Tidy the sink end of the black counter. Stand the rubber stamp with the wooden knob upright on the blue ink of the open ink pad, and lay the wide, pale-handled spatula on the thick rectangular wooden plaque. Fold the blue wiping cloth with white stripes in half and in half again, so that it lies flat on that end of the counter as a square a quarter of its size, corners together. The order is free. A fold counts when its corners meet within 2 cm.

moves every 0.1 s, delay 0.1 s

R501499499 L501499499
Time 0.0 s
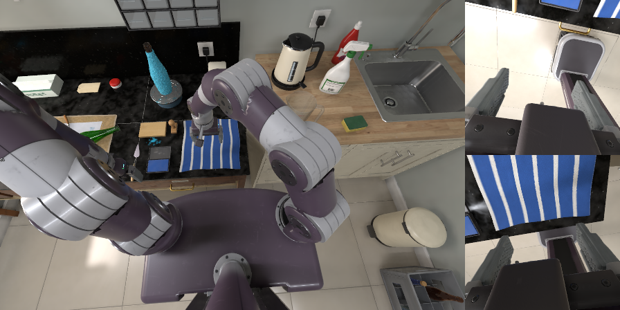C565 R476676350500600499600500507094e505566316 L405665304500600500600500508094e423542288

R501502499 L501502499
R501508499e500509500 L501508499e500509500
R501517499e500518500 L501516499e500517500
R501524499e500524500 L501523499e499523501
R501525500e499525501 L501525499e497525503
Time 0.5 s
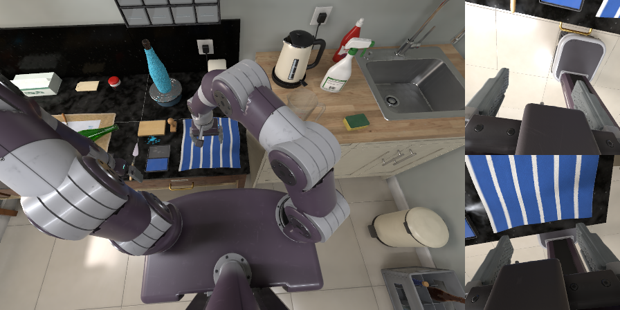C565 R476677350501600499600499507094e505566316 L405665304500600500600500508094e423541288

R501523499e499523501 L501524499e498524502
R501521499e500521500 L501521499e500522500
R501520499e500521500 L501520499e501521499
R501518499e501520499 L501518499e502520498
R501512499e502515498 L501512500e504515496
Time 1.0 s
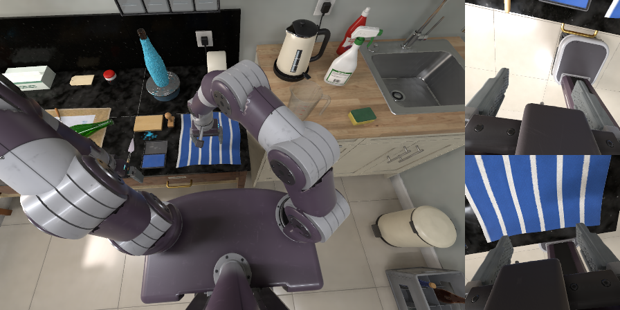C565 R476678350501600499600499507094e505566316 L405666304500600500600500508094e422542289

hold
hold
hold
hold
hold
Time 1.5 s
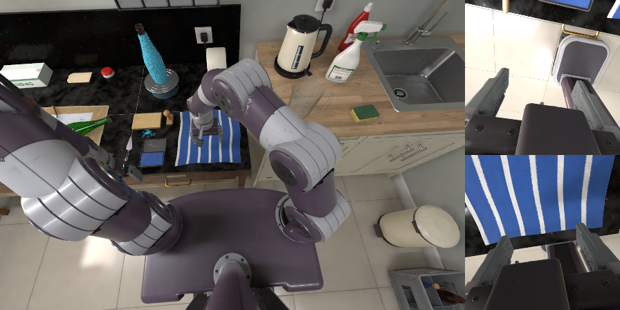C565 R476676350501600499600499507094e505566316 L405665304500600500600500508094e423542288

L503499511500504500466
L506499525500508500500
L508500541501513501500
L510501552501516501500
L511502559501518500500
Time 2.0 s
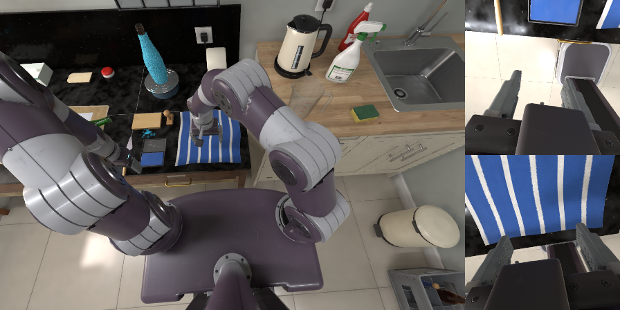C565 R476676350501600499600499507094e505566316 L407665316499600500600501494060e425543293

L511504561501519500500
L511507562502520500500
L512509561502520500500
L512510561502519500500
L511512561502519500500
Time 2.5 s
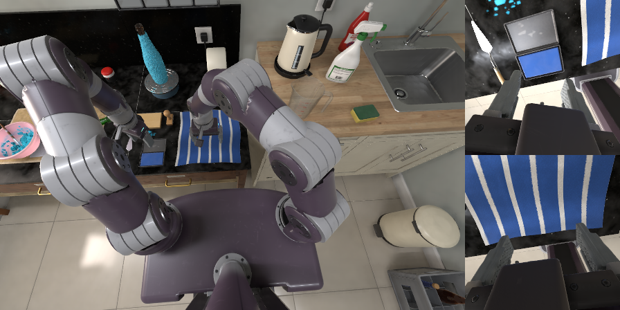C565 R476676350501600499600499507094e505566315 L411668348499600501592501461060e429552310

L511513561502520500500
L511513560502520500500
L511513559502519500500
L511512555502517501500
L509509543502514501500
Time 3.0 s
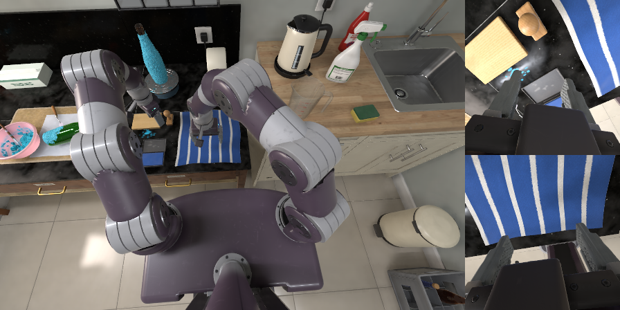C565 R476676350501600499600499507094e505566315 L417676382499600502572502431060e433573330

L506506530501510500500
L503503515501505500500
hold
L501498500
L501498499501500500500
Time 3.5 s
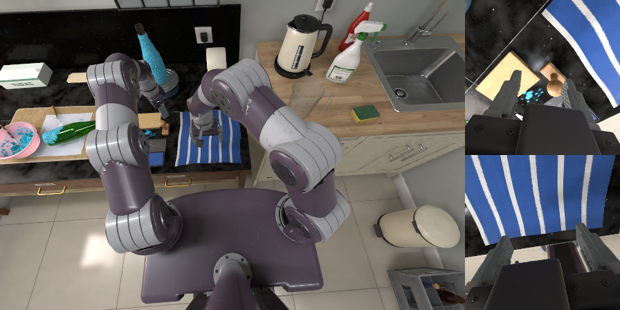C565 R476676349501600499600499507094e505566315 L418678390499600503565503424060e434580333

L501499500
L501500498
L500503490
L499507480
L498513472501500500500
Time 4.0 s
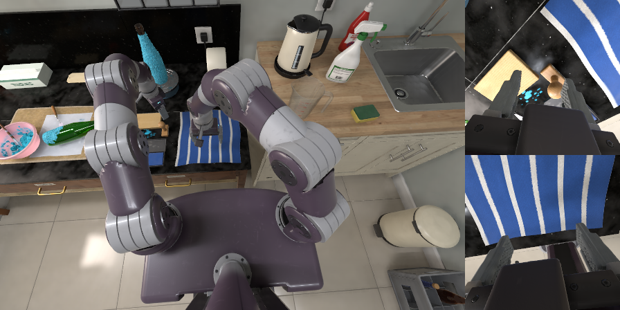C565 R476677349501600499600499507094e505566315 L418679388499600503565503424060e434580333

L498517472
L499523480
L500525491
L500524498
L501520500
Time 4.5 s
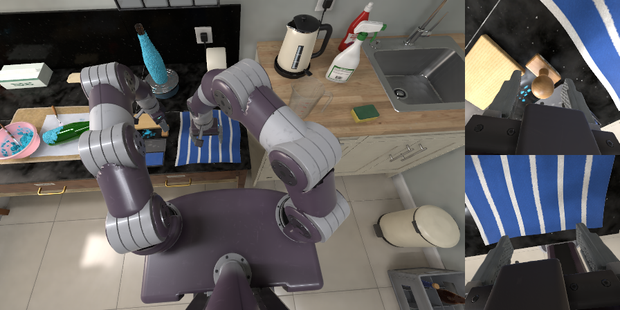C565 R476676350501600499600499507094e505566315 L417690379499600504565503424060e432580332

L501512499
hold
hold
hold
hold
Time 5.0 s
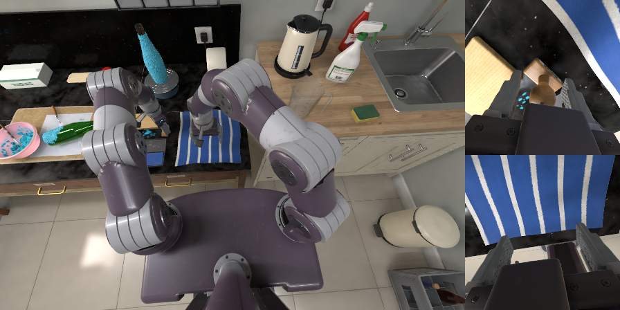C565 R476676350501600499600499507094e505566315 L417695379499600504565504424060e431585333

hold
L501498499
hold
L502498499
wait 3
L500499499500500500460
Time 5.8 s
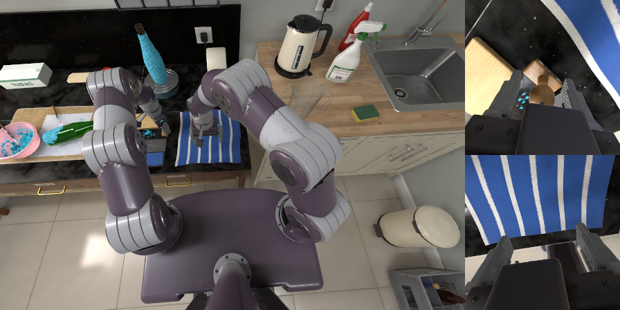C565 R476676350501600499600499507094e505566315 L417694379499600504565504424060e431584333

L501498499500500500460
L501498499500500500460
hold
hold
L501499499500500500461
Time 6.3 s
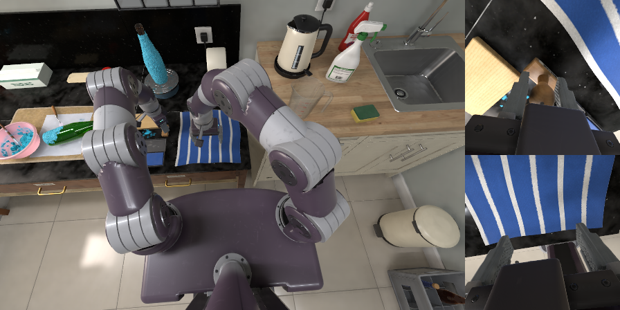C565 R476676350501600499600499507094e505566315 L417694379499600504565503424030e431584333

hold
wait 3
L500490497500498500500
L499479493500495500500
L497470483501487500500
L495469471500479500500
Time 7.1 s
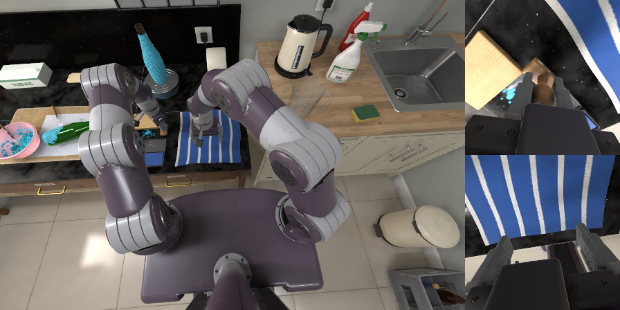C565 R476677349501600499600499507094e505566315 L416689376499600504569504428029e431581331

L491476458499473500500
L488486448499470500500
L487494442499470500500
L488498443499471500500
L490507451499473500500
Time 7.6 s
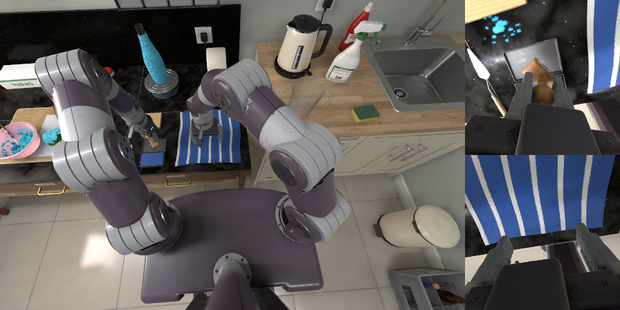C565 R476676350501600499600499507094e505566315 L411681353498600504595504469029e428564320

L492515463499475500500
L496519477499483500500
L498517489499491501500
L500510496500496501500
hold
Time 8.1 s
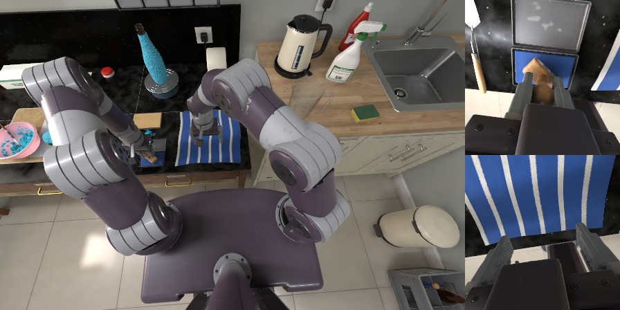C565 R476677350501600499600499507094e506566315 L408689340497600502600503500029e423566316

hold
hold
hold
L501501499
L501503499
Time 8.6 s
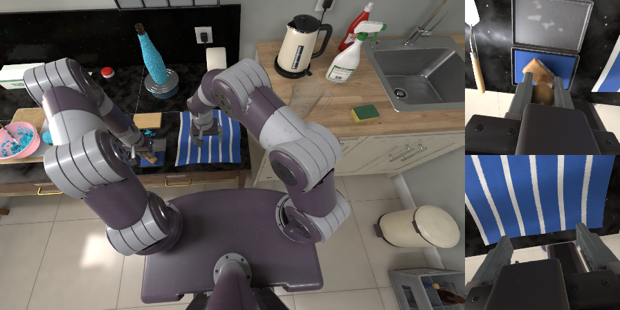C565 R476676350501600499600499507094e505566315 L408689339496600502600504501029e423567317

L501504499
L501503499
L501503499
L501499499
hold
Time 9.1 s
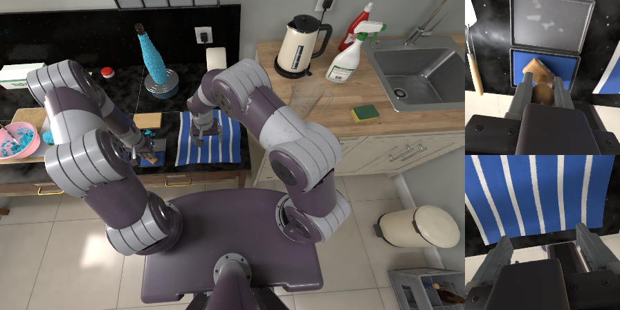C565 R476676350501600499600499507094e505566316 L408691340497600502600503501029e422568318

hold
hold
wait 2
L501499499500500500519
hold
hold
